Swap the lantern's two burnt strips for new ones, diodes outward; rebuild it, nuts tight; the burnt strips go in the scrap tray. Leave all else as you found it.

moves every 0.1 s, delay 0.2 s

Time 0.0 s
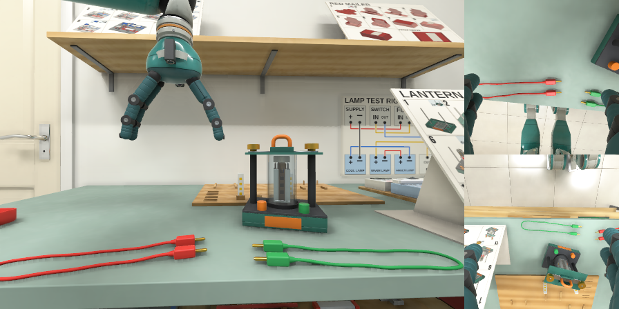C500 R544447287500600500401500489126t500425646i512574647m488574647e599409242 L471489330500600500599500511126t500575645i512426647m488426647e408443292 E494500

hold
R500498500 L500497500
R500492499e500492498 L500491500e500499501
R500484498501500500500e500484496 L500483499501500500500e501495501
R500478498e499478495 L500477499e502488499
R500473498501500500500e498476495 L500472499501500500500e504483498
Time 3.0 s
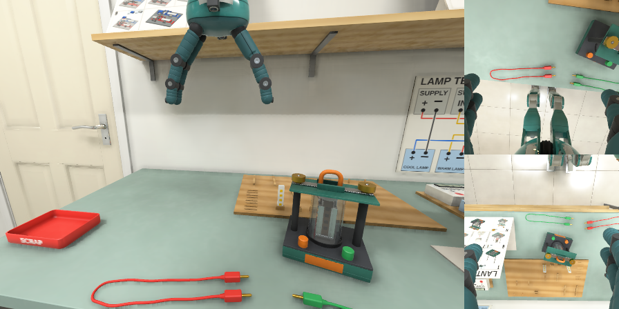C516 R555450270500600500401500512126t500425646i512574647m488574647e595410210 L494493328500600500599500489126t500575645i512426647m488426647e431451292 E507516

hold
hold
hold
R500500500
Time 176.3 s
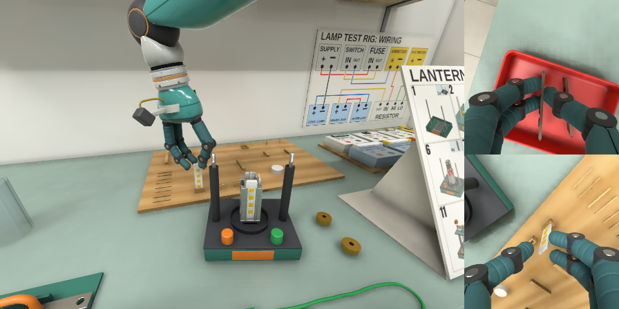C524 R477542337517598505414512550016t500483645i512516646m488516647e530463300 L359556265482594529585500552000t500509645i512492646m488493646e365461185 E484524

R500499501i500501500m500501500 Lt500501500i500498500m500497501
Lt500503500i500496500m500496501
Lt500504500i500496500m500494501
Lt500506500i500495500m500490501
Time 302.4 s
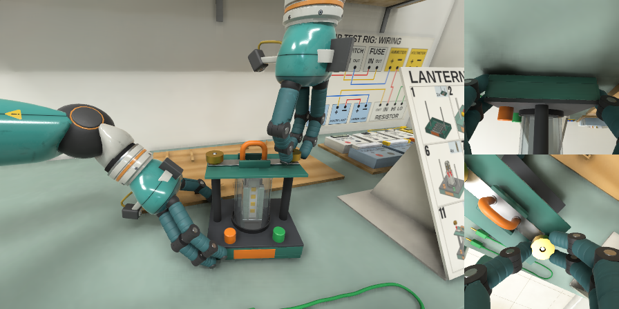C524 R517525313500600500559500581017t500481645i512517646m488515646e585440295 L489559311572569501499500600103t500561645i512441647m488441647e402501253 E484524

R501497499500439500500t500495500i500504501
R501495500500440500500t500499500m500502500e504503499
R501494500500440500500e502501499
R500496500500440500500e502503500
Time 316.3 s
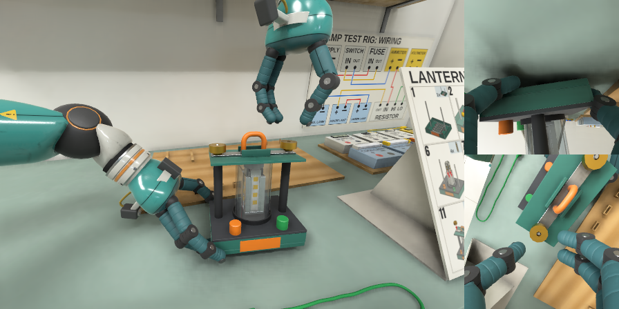C524 R518515323499599484427510567034t500474646i512525646m488525647e582441297 L488559312572569503497499600086t500555645i512469646m488435646e401501253 E484524

R502515496
R501513497
R500512497
R500508499
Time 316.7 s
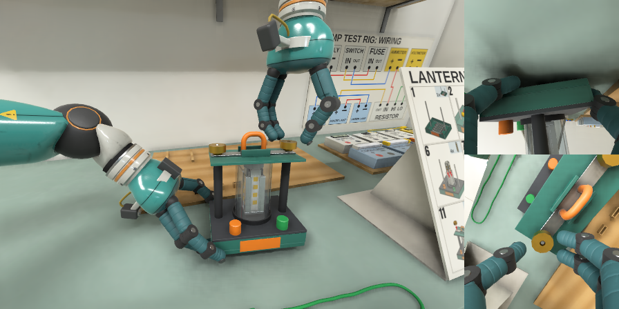C524 R519522321499599485426510567032t500475646i512524646m488524647e583443297 L488559312572569503497499600086t500555645i512469646m488435646e401501253 E484524

R500503500
hold
Rt500504500i500496500m500495500
Rt500505500i500490500m500494500
Rt500505500i500495500
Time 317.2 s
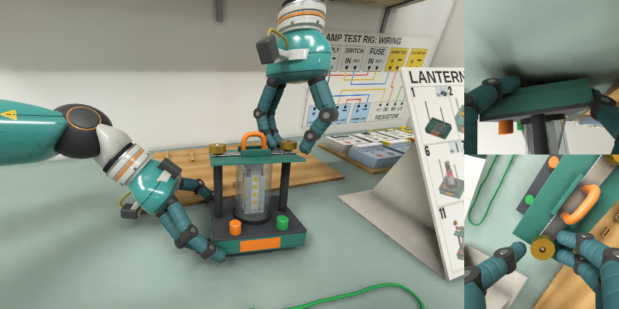C524 R519525320499599484426510567032t500475646i512524646m488524647e583445298 L488559312572569503497499600086t500555645i512469646m488435646e401501253 E484524

Rt500505500i500495500m500494500
Rt500505500i500496500m500495500
Rt500503499i500498499m500498499 Lt500468498m500550498
Rt500508497i500494498m500495498
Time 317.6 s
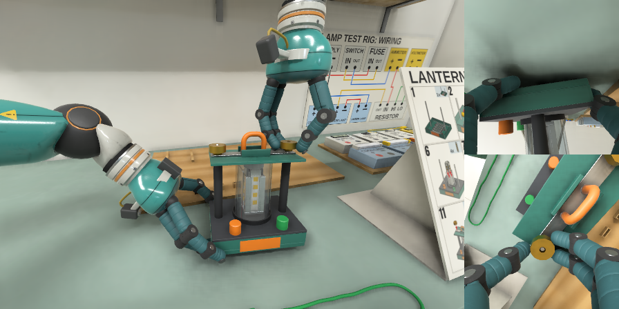C524 R518525320499599484426510567021t500480646i512518647m488518647e583445298 L488559312572569503497499600086t500555645i512469646m488435646e401501253 E484524

Rt500513494i500490496m500491496
Rt500514494i500488496m500490496
Rt500514494i500487495m500489496
Rt500509497i500491497m500493498
hold
Rm500494498
Rt500505498i500492498m500498499
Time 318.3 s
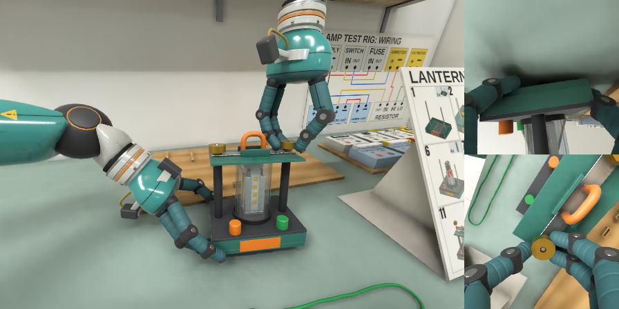C524 R519525320499599485426510567015t500483645i512517646m488514646e583445298 L488559312572569503498499600086t500555645i512469646m488435646e401501253 E484524

Rt500504499i500493498
Rt500507498i500491498m500498500 Lt500476500i500504499m500538501
Rt500508497i500490497m500497499 Lt500492501i500501500m500513502
Rt500509497 Lt500501500i500499500m500499500
Rt500511496i500489496m500496498 Lt500502500i500498500m500498500
Rt500513495i500488496m500495498 Lt500502500i500496500m500497500
Rt500514494i500487495m500493498 Lt500503500i500494500m500496500
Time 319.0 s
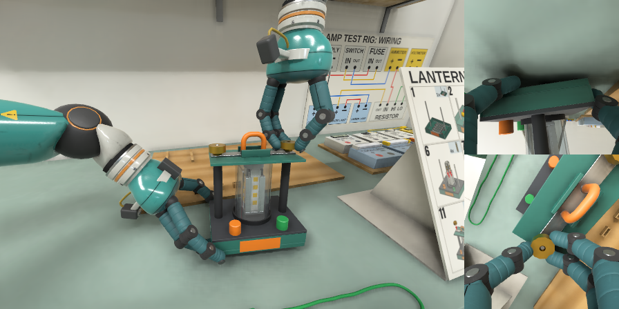C524 R519525320499599484426510567013t500483645i512516647m488511645e583445298 L488559312572569502498499600090t500558645i512469646m488433645e402501253 E484524

Lt500509499i500475500m500492500
Lt500515500i500452498m500494501
Rm500494497 Lt500512501i500446495m500498501
Rt500513495i500488496m500496498 Li500459491
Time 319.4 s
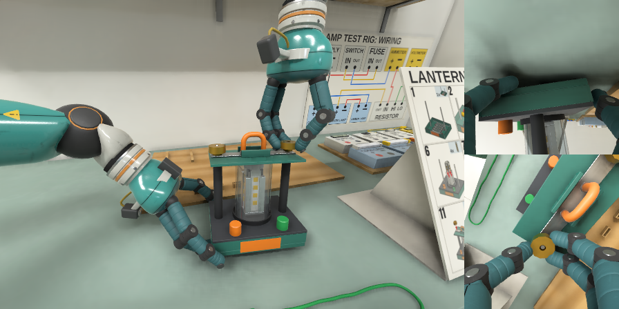C524 R519525320499599484426510567013t500483645i512517647m488511645e583445298 L488559312572569502499499600103t500564645i512462647m488426645e402501253 E484524

Rt500512495i500490497m500496498 Lt500503500i500491498
Rt500510496i500490497m500496499 Li500507504
Rt500509496i500491497m500497499 Li500511505
Rt500508497i500491497m500498499
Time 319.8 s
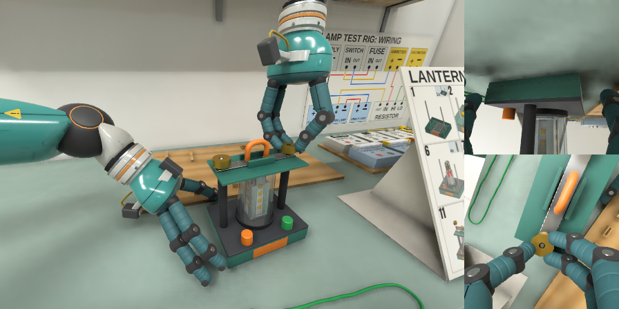C524 R519525320500599485426510567010t500485645i512515646m488509644e583445298 L489559311572569501499500600126t500575646i512416642m488426646e402501253 E484524

Rt500508497i500492497m500499499
Rt500508497
Rm500500501 L500499499500499500500
R497498497501500501500i500490497m500499500 L499497498500497500500
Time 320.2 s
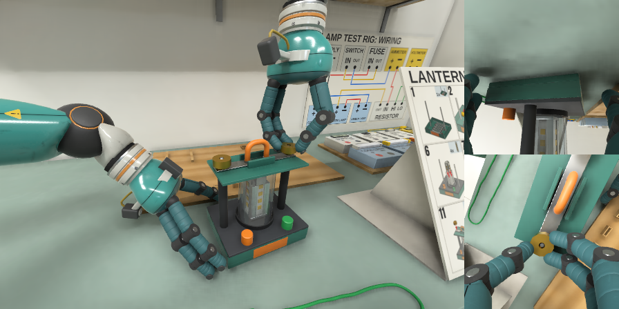C524 R519525320500599485426510567013t500483646i512516647m488509645e583445298 L488559311572569501499500600126t500576645i512426646m488426646e402501253 E484524

R497499496502500500500t500510496i500489496 L498495497500495500500
R497499494503500500500i500490497 L497494495500493500500
R497500491503500500500e501493498 L497494495500493500500
R497501489504500500500t500509497 L498494495500494500500
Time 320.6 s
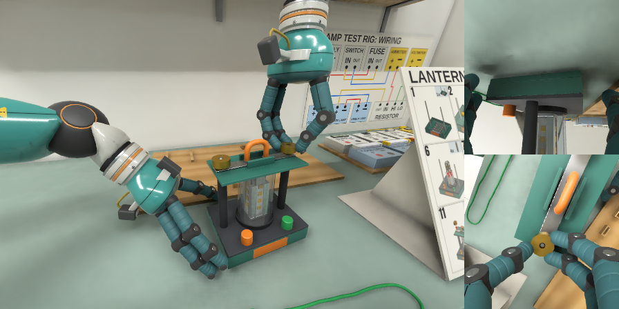C524 R519525320499599487426508567013t500483645i512517647m488510645e583444297 L488557310572569505493500600126t500576645i512426646m488426646e400500252 E484524

R497502489504500500500i500489496 L498495496500495500500
R496501491505500500500t500511496i500489496
R496502492505500500500 L499499499
R496503491504499500500
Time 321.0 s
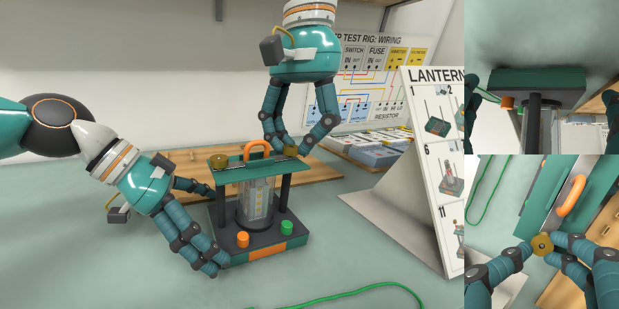C524 R519525317499600493427504568013t500483645i512517647m488510645e585441296 L487555309571570511485500599126t500576645i512426646m488426646e395497250 E484524

R496503491502499500500i500488496m500497499
R496503491501499500500t500512495i500487495m500496498
R495504493501500500500t500513495i500486495m500495498
R495503495
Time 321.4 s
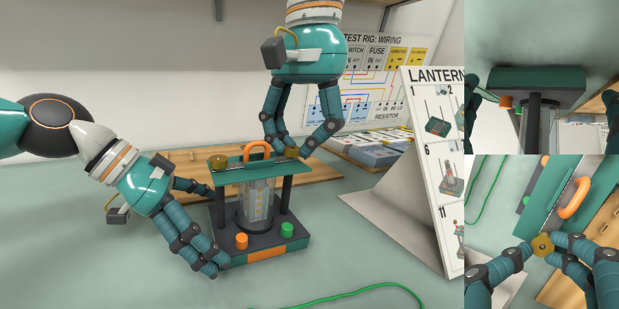C524 R519525315500600499427501568013t500483645i512517647m488510645e585440295 L487555309571570511485500599126t500576645i512426646m488426646e395497250 E484524

Rt500515494i500486495m500495498
R495503495500499501500i500487496m500494498
hold
hold
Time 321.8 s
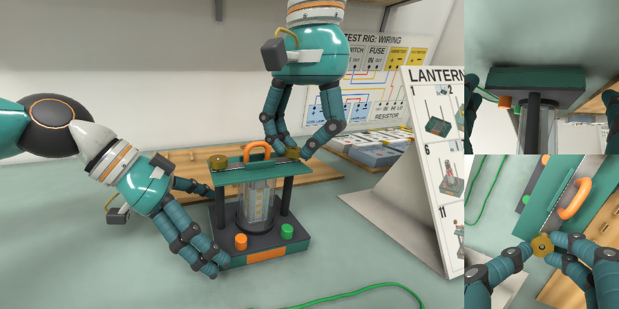C524 R519525315500600500427500568013t500483645i512516646m488510645e585440295 L487555309571570511485500599126t500576645i512426646m488426646e395497250 E484524

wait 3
L498499500
hold
hold
L499500500
hold
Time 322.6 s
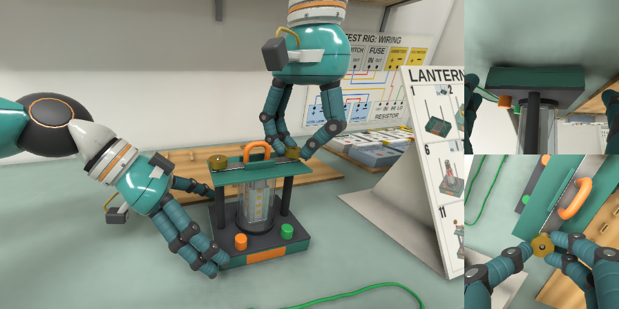C524 R519525315500600501427499568013t500483645i512516646m488510645e586440295 L487555309571570511485500599126t500576645i512426646m488426646e395497250 E484524

Rt500508498i500493498m500497499 L501501499500498500500
R495502496t500501500i500499500m500499500 L505503497500495500500
Rt500499500i500501500m500502500 L507504496500493500500
Rt500498500i500503500m500503500 L508504495500494500500
Rt500497499i500504500m500505500 L508504496500496500500
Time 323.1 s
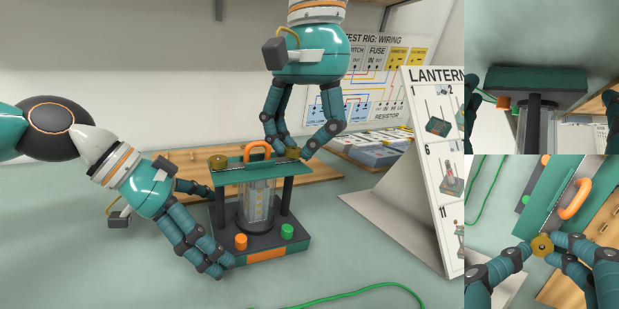C524 R519525315500600501427499568015t500482646i512517647m488510645e586439295 L489556308570570514480500598126t500576645i512426646m488426646e395496250 E484524

Rt500495499i500506500m500511501 L507504498
R498501497t500494500m500512501 L505504500
Rt500495500m500511501 L503503501
Rt500499501m500505501
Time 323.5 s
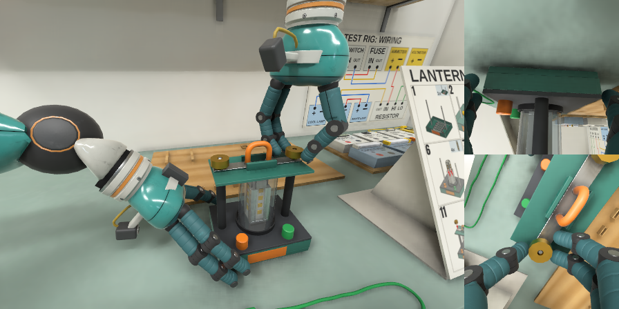C524 R518525314499600500426499568026t500477645i512522647m488518646e586440295 L492557308569570518475500597126t500576645i512426646m488426646e396496251 E484524

Rt500501500m500501500 L500501500
Rm500499500 L500501500
hold
Rm500499500
hold
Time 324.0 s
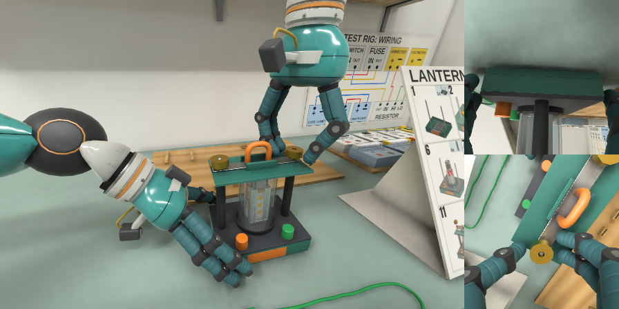C524 R518525314499600500426499568032t500475645i512524647m488525647e586440295 L493558308570570518475500597126t500576645i512426646m488426646e397496251 E484524

hold
L501501500
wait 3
R502500501500496500500t500502500i500498500m500499500 Lt500495500i500506500m500506500
R504500502500493500500t500506499i500495499m500495499
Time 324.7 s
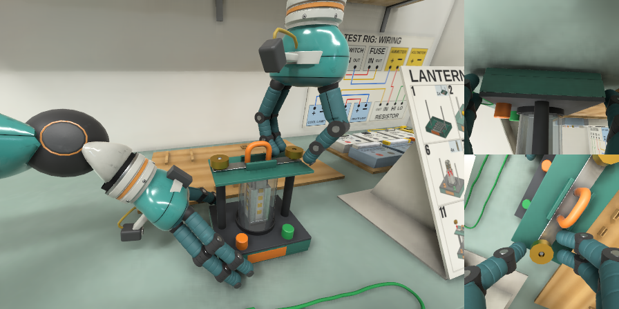C524 R518525314499600500426499568032t500475645i512524647m488524646e586440295 L493558308569570518475500597126t500576645i512426646m488426646e397497252 E484524

R503501502500495500500t500502500i500498500m500498500 Lt500495500i500505500m500505500
Rt500499500i500501500m500500501 Lt500496500i500505500m500505500
R500500500m500501500 Lt500496500i500505500m500505500
Rm500501500 Lt500497500i500505500m500505500
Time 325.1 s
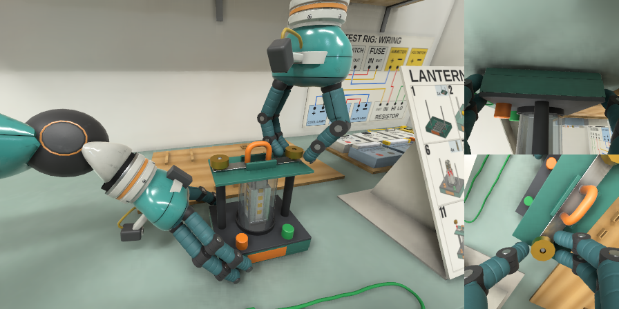C524 R519526314499600500422499563025t500478645i512521646m488522646e587440295 L493558308569570518475500597122t500570645i512432647m488432647e397497252 E484524

Lt500497500i500505500m500505500
Lt500497500i500505500m500505500
Lt500497500i500505500m500505500
Lt500496500i500499500m500499500
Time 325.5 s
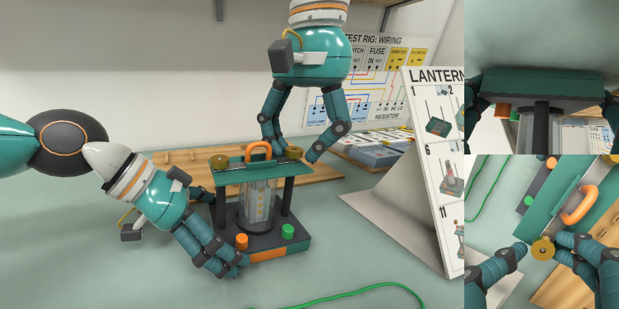C524 R519526314499600500422499562030t500476645i512523647m488523646e587440295 L493558308569570518475500597111t500566646i512438647m488438647e397497252 E484524

Rt500504500i500496500m500496500 Lt500493502i500506501m500506501
R500499500500499500500i500495500m500495500 Lt500478503i500518502m500518502
R500499500500498500500t500504500i500495500 Lt500465501i500530501m500530501
Rt500504500i500495500m500495500 Lt500462499i500532500m500532500
R500500500500503500500t500504500i500496500m500496500 Lt500461498i500533499m500533499
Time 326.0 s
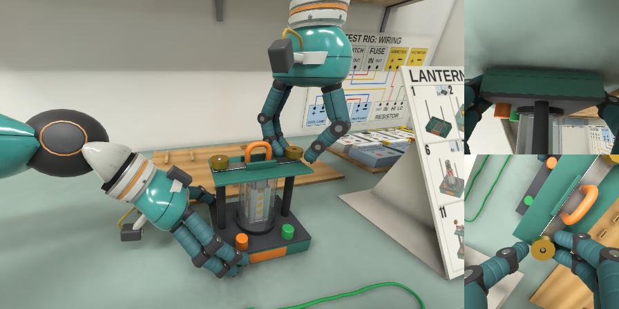C524 R519525314499600500422499562025t500478645i512520647m488520646e587440295 L493558308569570518475500597105t500562646i512440647m488440647e397497252 E484524

R500500500500525500500t500499500i500499500m500499500e497495499
R500500499499548500500t500504499i500497499m500497499
R500500499499558500500t500509496i500493497m500494497 L500500500
R500500500500560499500t500511496i500492497m500492497e495492498
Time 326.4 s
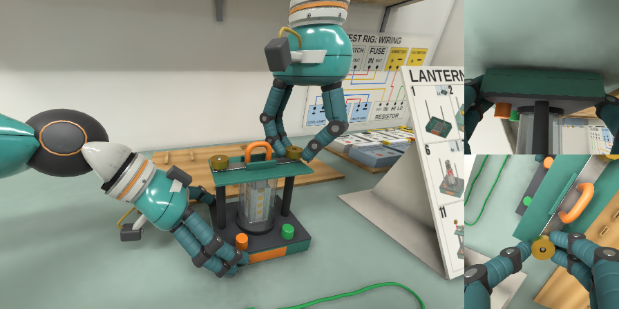C524 R519525314499600500431499573018t500481645i512517647m488517647e586439295 L493558308569570518475500597103t500561646i512441647m488441647e397497252 E484524

R500500500500560499500t500510496i500491497m500491497
R500500500500560500500t500507497i500493498m500494498e495490497
R500500501500560500500t500502499i500498499m500498499
R500499500500552500500t500499500i500501500m500501500
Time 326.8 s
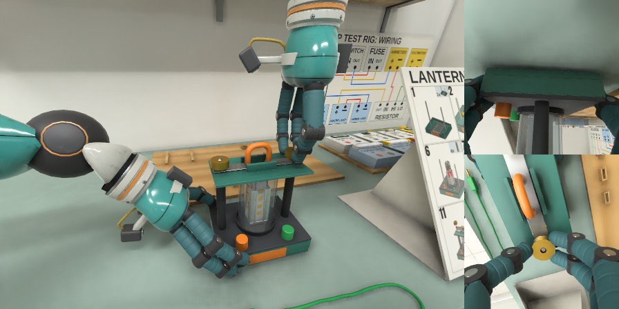C524 R519526314500600500511500599016t500483645i512516646m488516646e584437294 L493559308569570517475500597103t500561646i512441647m488441647e397497251 E484524

R501498500500511500500t500498500i500503500m500503500e500497499
R501498499500466500500t500497500i500504500m500504500
R501498499500445500500t500497500i500504500m500504500
R501498500500440500500t500498500e505506501
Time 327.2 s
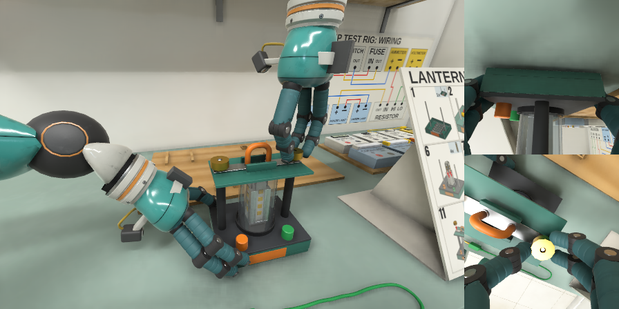C524 R519525314500600500565500576019t500481645i512517646m488517646e583434294 L493558308570570517475500597103t500561646i512441647m488441647e397497251 E484524

R501500501500439500500i500503500m500502500
R500501500500439500500t500503500i500496500m500497500
R501502500500440500500e503508502
R501502500500444500500t500503500
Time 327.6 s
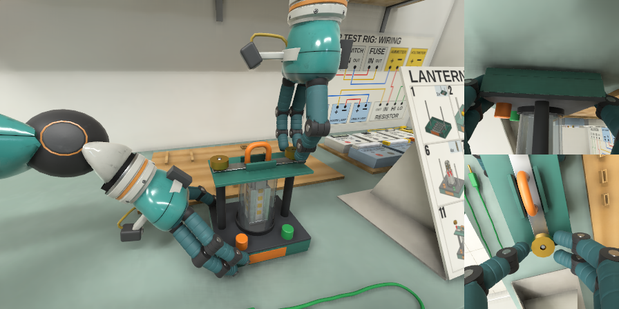C524 R519525314500600500485500599026t500478645i512521646m488521646e585437294 L493558308570570517475500597103t500561646i512441647m488441647e397497252 E484524

R500501500500465500500t500504501i500501500m500496501
R500501500500487500500t500499501i500499500m500501501
Rt500503499i500496499m500498499
Rt500505497i500493498m500496498
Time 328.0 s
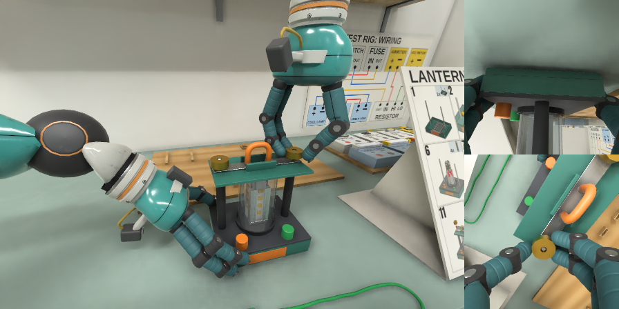C524 R519525314500600500422500563019t500482645i512519647m488518646e587440295 L493558308570570517475500597103t500561646i512441647m488441647e397497252 E484524

R500500500500504500500t500504498i500495498m500497498
R500500500500525500500t500504498i500495498m500497499e497495499
R500500499500548500500t500505498i500495498m500496499
R499500500500558500500t500506498
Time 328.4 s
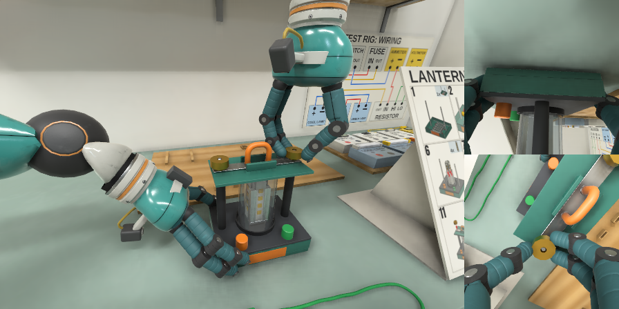C524 R519525314500600500422500562017t500483645i512517646m488517646e587440295 L493558308570570517475500597103t500561646i512441647m488441647e397497252 E484524

R499500500500560500500i500494498e496491498
R500500500500560500500t500508497i500493498m500495498
R500500500500561500500t500509497i500492498m500494498
R500500500500561500500t500510496e495491498
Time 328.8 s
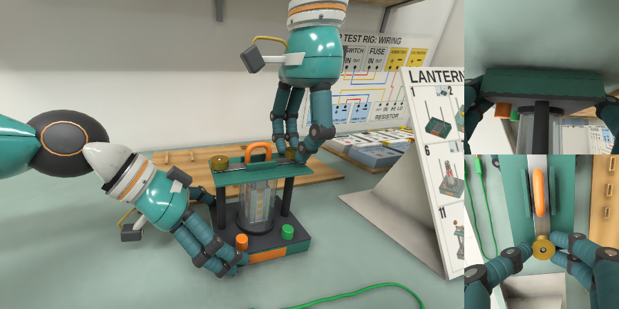C524 R519526314500600500489500599016t500483645i512516646m488516646e585438295 L493558308570570517475500597103t500561646i512441647m488441647e397497251 E484524

R500499500500557500500t500507497i500494498m500496498
R500499500500536500500t500503499i500498499m500499499
R500499500500513500500t500499500i500501500m500501500
Rt500498500i500503500m500503500
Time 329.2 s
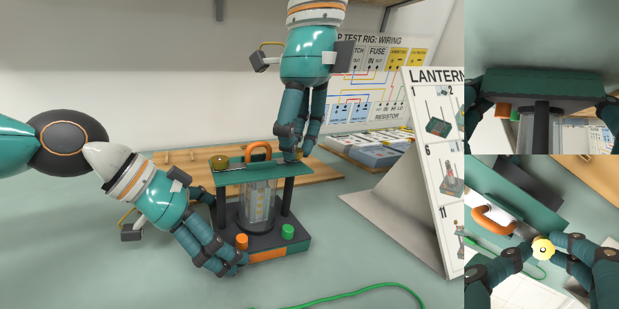C524 R519525314500600500569500572016t500483644i512516646m488515645e583434294 L493558308570570517475500597103t500562646i512441647m488441647e397497252 E484524

Rt500497500i500504500m500504500
hold
hold
Rt500498500i500502500m500502501
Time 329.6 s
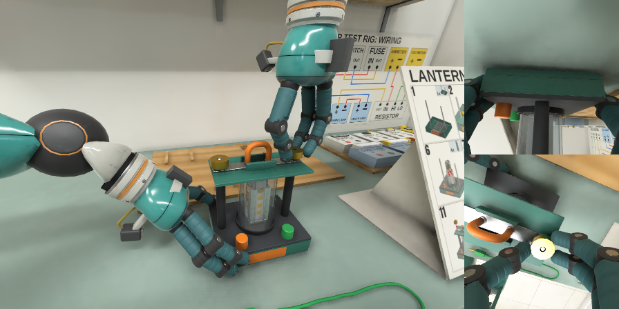C524 R519525314500600500577500564021t500480645i512519646m488518645e582434294 L493558308570570517475500597103t500561646i512441647m488441647e397497252 E484524

R500500500500496500500m500502501
R501499500500475500500m500502501
R501499500500453500500t500499500i500501500e504504500
R501499500500442500500m500501500
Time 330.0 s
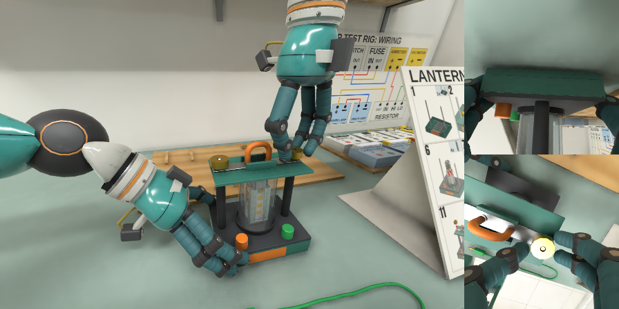C524 R519525314500600500573500569026t500478645i512521646m488521646e583434294 L493558308570570517475500597103t500561646i512441647m488441647e397497252 E484524

R500499499500440500500m500501500
R501500500500440500500e505508502
R501501501500440500500t500503500i500497500m500496500
R500502500500440500500i500496500e503507502
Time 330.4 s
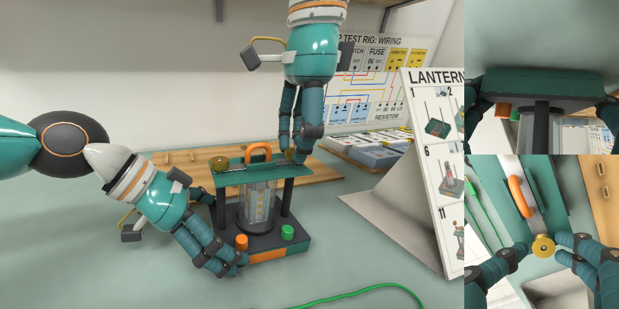C524 R519525314500600500496500600028t500477645i512522646m488522646e585437294 L493559308570570517475500597103t500561646i512441647m488441647e397497251 E484524

R500502500500444500500t500503500i500496500m500495500
R500501500500464500500t500503500i500496500m500495500
Rt500503500i500496500
R500500500500498500500t500503501i500496500m500501500
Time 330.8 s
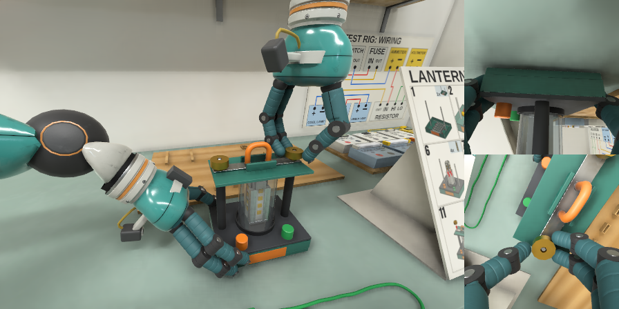C524 R519525314500600500424500565021t500480645i512519646m488518646e586440295 L493558308570570517475500597103t500561646i512441647m488441647e397497251 E484524

Rt500501500i500499500m500498500
R500500499500504500500t500505498i500496498m500495498
R500500499500525500500t500507496i500494497m500492497
R500500499500548500500t500507497e496493499
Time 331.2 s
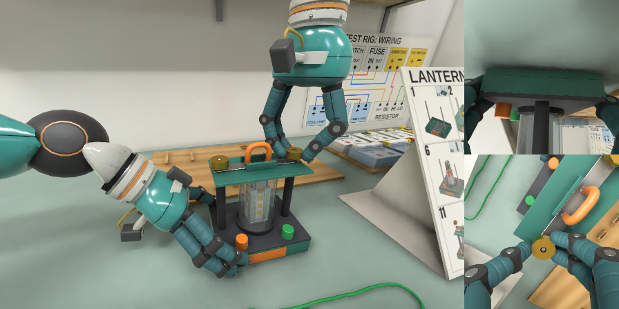C524 R519525314500600500421500561018t500482645i512517647m488517647e587441295 L493558308570570517475500597103t500561646i512441647m488441647e397497252 E484524

R499500500500558500500t500507498i500493498m500492498
R499500500500560500500m500492498e495491498
R500499500500561500500t500509497i500493498m500491498
R500500500500561500500t500511496i500492498m500491497
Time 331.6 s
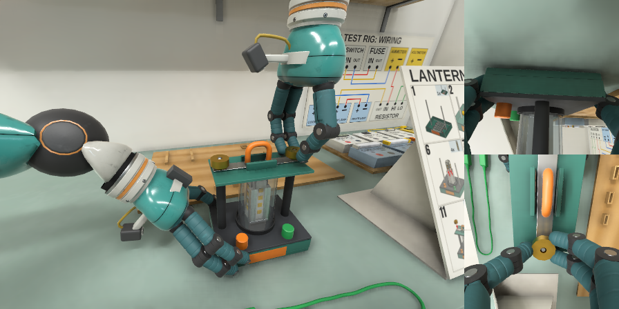C524 R519525314500600500477500597016t500483645i512516646m488516646e586438295 L493558308570570517475500597103t500562646i512441647m488441647e397497252 E484524

R500500500500561500500i500491497e495491498
R500500500500557500500t500509497i500494498m500493498
R500500500500536500500t500503499i500498499m500498499
Rt500499500i500501500m500501500
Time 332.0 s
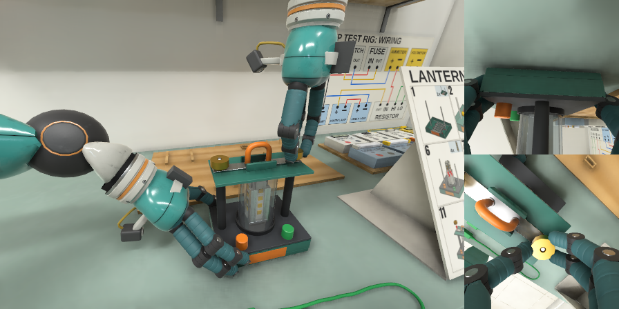C524 R519525314500600500562500578015t500483645i512515646m488515646e583435294 L493558308570570517475500597103t500561646i512441647m488441647e397497252 E484524

R501500500500502500500t500498500i500503500m500502500
Rt500497500i500504500m500504500
R500500500t500496500i500504500m500504500
hold
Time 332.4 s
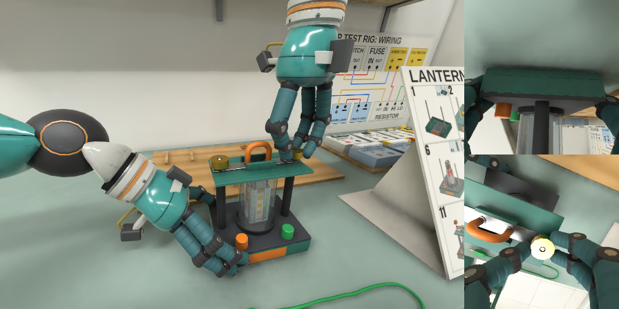C524 R519525314500600500577500563019t500481645i512518646m488517646e583434294 L493558308570570517475500597103t500561646i512441647m488441647e397497252 E484524

Ri500502500m500504500
R500499500500496500500i500502500
R500499500500475500500
R500498499500452500500e504504500
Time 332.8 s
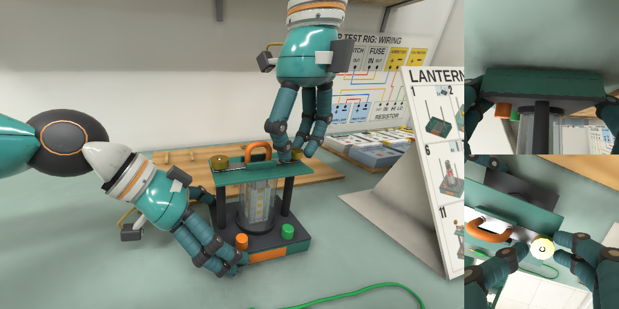C524 R519525314500600500577500564026t500477645i512521646m488521647e583434294 L493558308570570517475500597103t500561646i512441647m488441647e397497252 E484524

R501498499500442500500t500499500
R501498500500440500500
R501501500500440500500e504507502
R500501501500440500500t500504500i500496500m500496500
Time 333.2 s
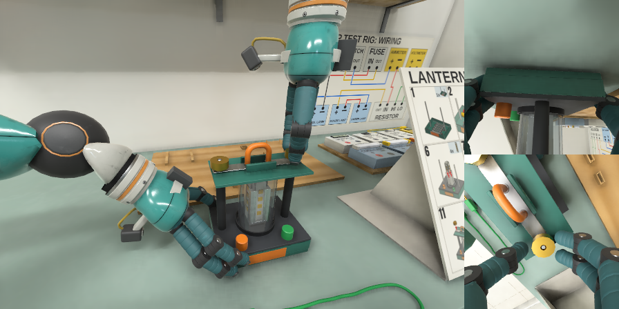C524 R519525314500600500518500598028t500477645i512522646m488522647e584436294 L493559308569570517475500597103t500561646i512441647m488441647e397497251 E484524

R500502500500439500500m500495500
R501502500500444500500t500504500i500496500e503507501
R500501500500465500500t500504500i500496500m500495500
R500500500500487500500t500504500i500496500m500501500
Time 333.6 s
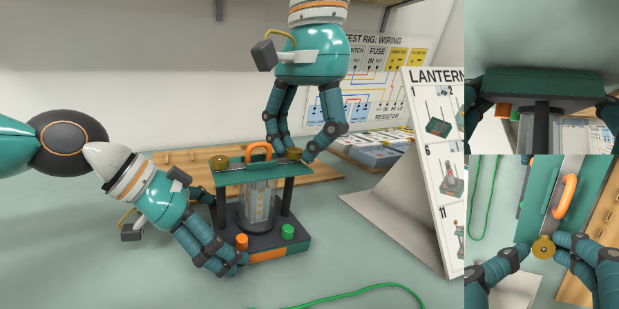C524 R519525314500600500435500576022t500480645i512519646m488519647e586440295 L493558308570570517475500597103t500561646i512441647m488441647e397497252 E484524

Rt500502499i500498499m500498499
Rt500505498i500496498m500495498
R500500500500505500500t500507497i500494498m500492498
R499500499500525500500
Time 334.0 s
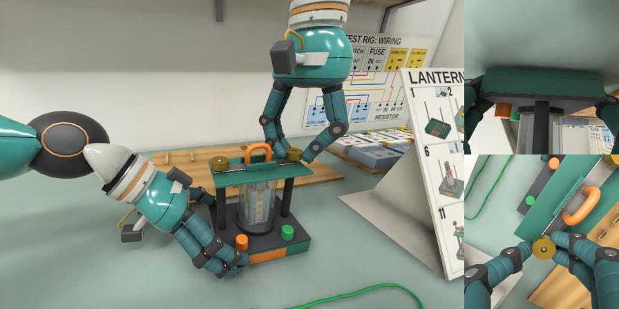C524 R519526314500600500420500561019t500482645i512518647m488518647e587441295 L493559308570570517475500597103t500561646i512441647m488441647e397497251 E484524

R499500499500547500500t500507498e497493499
R500500499500558500500m500493498
R500500500500561500500t500507497i500494498m500492497
R500500500500561500500t500509497i500493498m500491497e495492498
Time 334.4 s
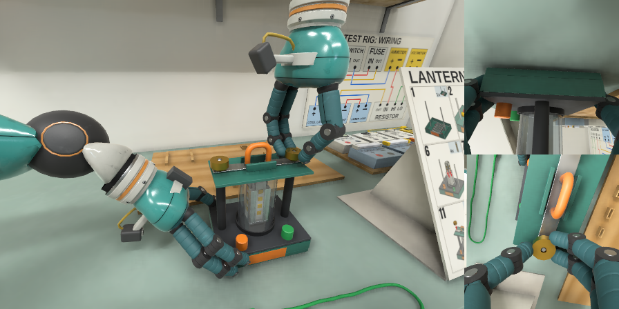C524 R519526314500600500456500590016t500483645i512516646m488517646e586439295 L493558308570570517475500597103t500561646i512441647m488441647e397497251 E484524

R500501500500560500500t500510496i500492497m500491497
R500500500500560500500m500491497e495491498
R500500500500557500500t500508497i500494498m500493498
R500500500500536500500t500503499i500498499m500498499
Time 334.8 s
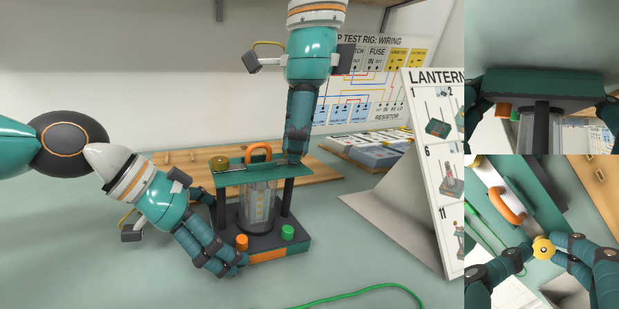C524 R519526314500600500543500590015t500483645i512516646m488516646e584436294 L493559308570570517475500597103t500561646i512441647m488441647e397497251 E484524

Rt500499500i500501500m500501500
R501500500500502500500t500498500i500503500m500503500
Rt500497500i500504500m500504500
Rt500497500m500504500
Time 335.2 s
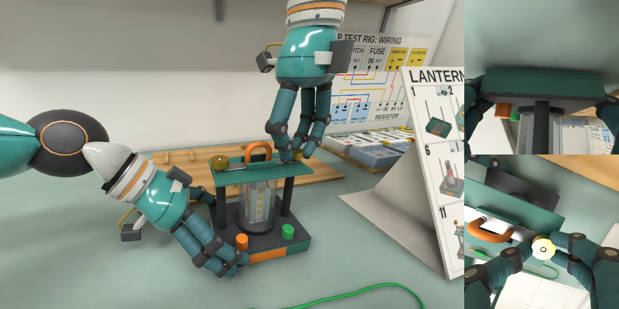C524 R519526314500600500577500564018t500482645i512517646m488517646e583434294 L493558308570570517475500597103t500561646i512441647m488441647e397497252 E484524

hold
Ri500502500
R500500500500496500500t500498500m500501500
R500499500500475500500m500501500e502501500
